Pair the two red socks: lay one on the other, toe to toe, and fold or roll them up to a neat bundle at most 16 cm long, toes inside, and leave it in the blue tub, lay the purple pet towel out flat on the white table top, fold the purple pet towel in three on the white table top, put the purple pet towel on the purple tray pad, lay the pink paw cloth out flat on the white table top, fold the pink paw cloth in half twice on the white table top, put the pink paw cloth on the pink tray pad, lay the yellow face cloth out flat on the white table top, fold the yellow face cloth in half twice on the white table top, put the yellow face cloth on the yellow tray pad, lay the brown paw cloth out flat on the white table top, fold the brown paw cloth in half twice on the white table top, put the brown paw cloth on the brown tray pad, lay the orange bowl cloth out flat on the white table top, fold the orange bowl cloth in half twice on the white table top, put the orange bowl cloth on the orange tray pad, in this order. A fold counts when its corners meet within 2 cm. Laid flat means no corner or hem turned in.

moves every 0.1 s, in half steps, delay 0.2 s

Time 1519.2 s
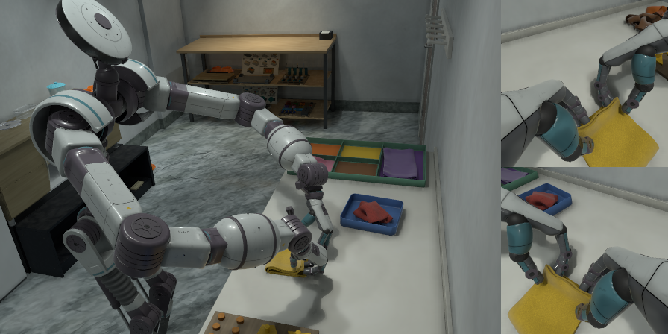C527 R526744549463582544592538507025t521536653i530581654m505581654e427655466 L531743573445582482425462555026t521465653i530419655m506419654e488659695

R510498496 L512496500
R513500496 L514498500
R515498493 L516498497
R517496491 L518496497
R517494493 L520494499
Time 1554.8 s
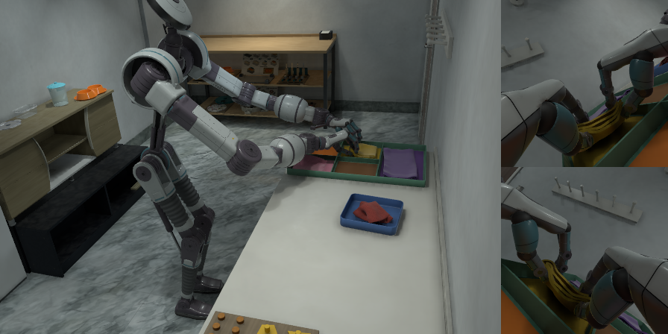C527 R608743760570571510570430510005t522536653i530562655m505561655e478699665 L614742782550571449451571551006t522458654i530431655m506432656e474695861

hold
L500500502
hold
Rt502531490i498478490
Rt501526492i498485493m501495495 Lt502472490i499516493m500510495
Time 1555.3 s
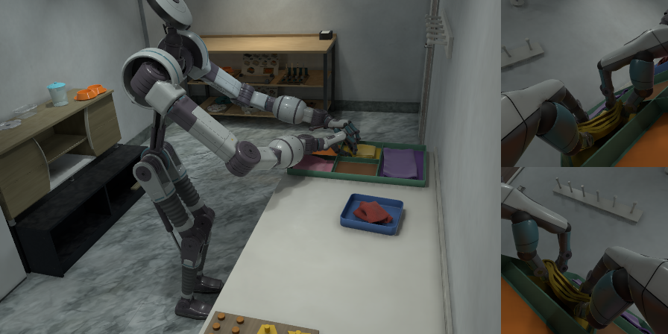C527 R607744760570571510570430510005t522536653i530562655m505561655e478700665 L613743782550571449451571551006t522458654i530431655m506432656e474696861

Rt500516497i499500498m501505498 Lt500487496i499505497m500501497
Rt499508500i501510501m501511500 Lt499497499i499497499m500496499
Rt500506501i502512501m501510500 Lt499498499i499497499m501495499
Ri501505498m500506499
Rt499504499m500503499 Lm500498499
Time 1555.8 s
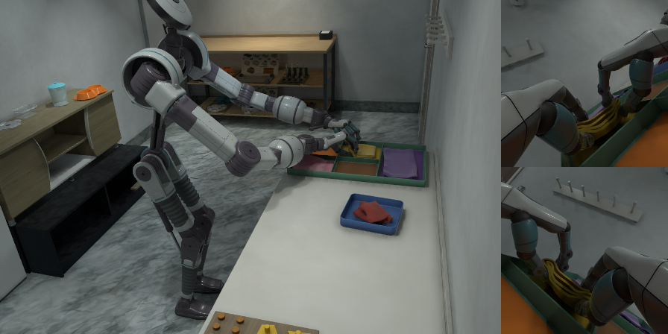C527 R607744760570571510570430510011t522541653i530574656m506572655e478700665 L613743783550571450451571551011t522458654i530426655m506427655e474696861

Rt499499499i500502497m500505499 L500498500t499502499i500497500m500495499
Rt499500499i500500498m500502500 L502498498t499501499i501499500m500497499
Rt499496500i500503499m500505500 L503496495t500504499i501496499m500494499
Rt499495500i500503500m500502501 L503494495i501497500m500498501
R502498502t500491499i500507500m500504500 L503492495t500507500i500494500m500496501
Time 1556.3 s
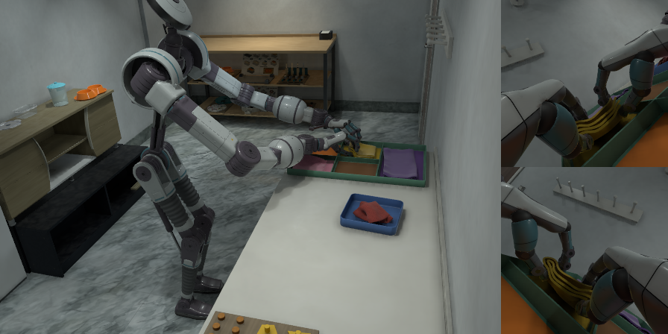C527 R607744760570571510570430510016t521541653i530577653m506578654e478700665 L614743782550571449451571551017t521460653i530423654m506422654e474696861

R504496501t500495500i500502501m500501500 L503494495t500504501i500497501m500498501
R506494501t501494500i500504501m500504500 L503496495t500506501i499495500m500495500
R506496501 L504498497t500502500i500498500m500498500
Rt500494500i500505500m500507500 L502498498t500504500i500496500m500496500
R500498502t500494500i500505500m500506500 Lt500506500i500494500m500494500
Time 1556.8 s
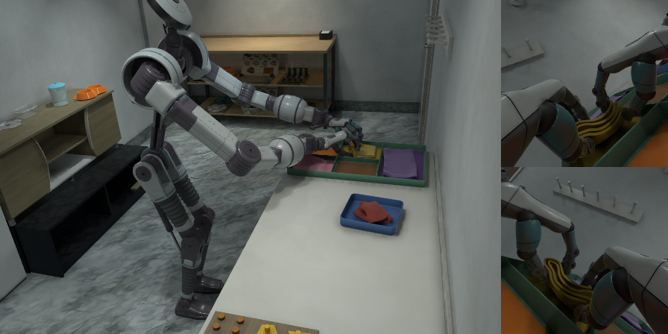C527 R608743760570571510570430510031t521532653i530584654m506583654e479699665 L615741781550571450451571551031t521468653i530417655m506416655e475695861

hold
hold
Lm500499500
Ri500501500m500501500
R496500501 L496500501
R492500501 L492500501
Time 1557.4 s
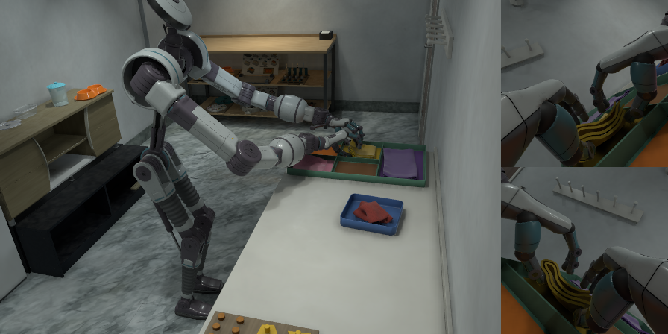C527 R608743760570571510570430510042t521527653i530589654m506589654e479699665 L615741781550571450451571551043t521474653i530411655m506411655e475695861

R488500502 L489500504
R489500504 L489500504
R487500504 L487500504
R485500505e497500494 L486500502
R485500505 L485500505
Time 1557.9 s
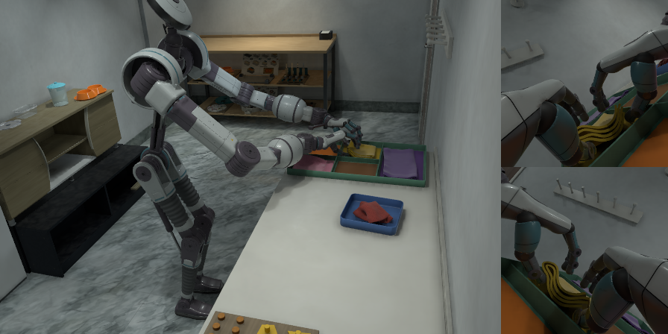C527 R605743761570571510570430510043t521527653i530589654m506590654e478700665 L612741782550571450451571551043t521474653i530411655m506411655e473695863

R483500505 L485500505
R483502505t501498501 L485498507
R485500505t501497501 L487494506
R489494504 L491490506
R492488503t501497500 L490488502
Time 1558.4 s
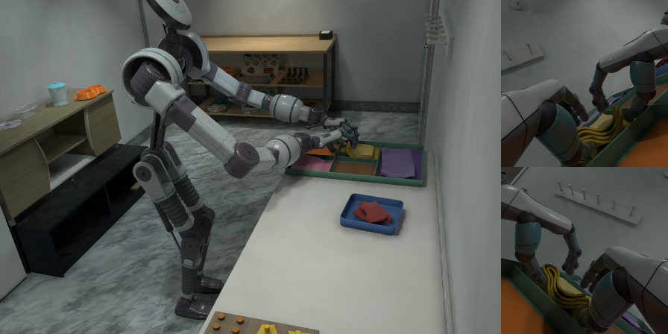C527 R601742762569571510570430510042t521528653i530589654m506590654e476701663 L608741783550571450451571551043t521474653i530411655m506411655e469694866

R493480505 L490480502
R491472506t500499500e505492491 L489474504
R487464504t500501500 L487464504
R483458505 L483460505
R481452505e505490483 L481452505
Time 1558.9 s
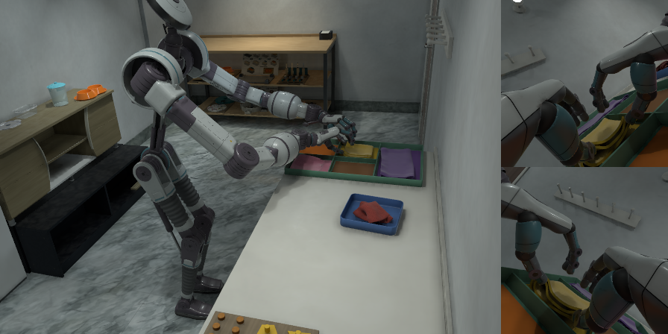C527 R599737763570571510570430510044t522525654i530589654m506590654e477700661 L605735784550571450451571551043t521474653i530411655m506411655e467691871

R481450505 L479450506
R489466504 L487466504
L494490501
hold
hold
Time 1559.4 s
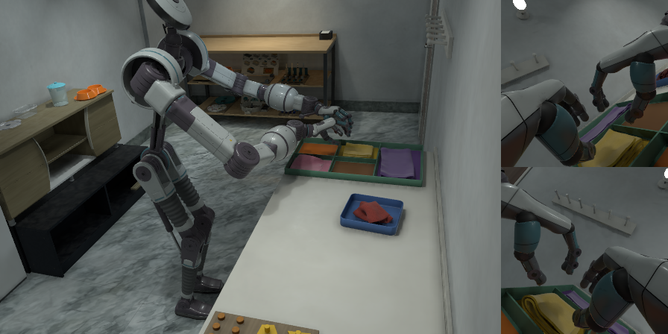C527 R595727765570571510570430510044t522526654i530589654m506590654e477698658 L601726785550571450451571551043t521474653i530411655m506411655e465684878

hold
hold
R498498502
R498498502
hold
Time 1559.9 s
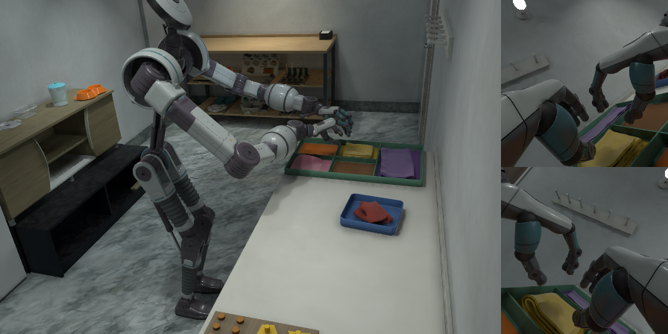C527 R595727765570571510570430510044t522526654i530589654m506590654e477698658 L601726785550571450451571551043t521474653i530411655m506411655e465684878

L500500500
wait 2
R506510499
R514520498
R520528497e504500511
R524530496
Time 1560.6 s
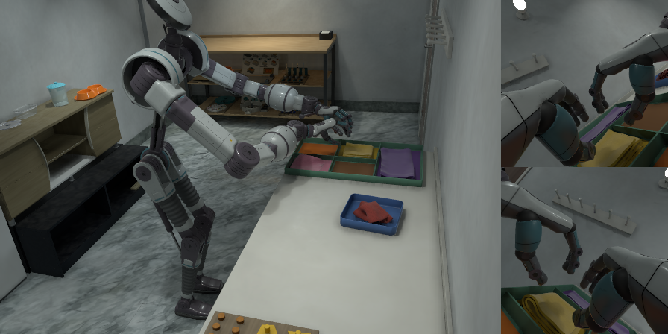C527 R596729765569571510570430510044t522526654i530589654m506590654e477699659 L601726785550571450451571551043t521474653i530411655m506411655e465684878

R519530495
R513532496
R508526499
R504522501e499504508
R502520500
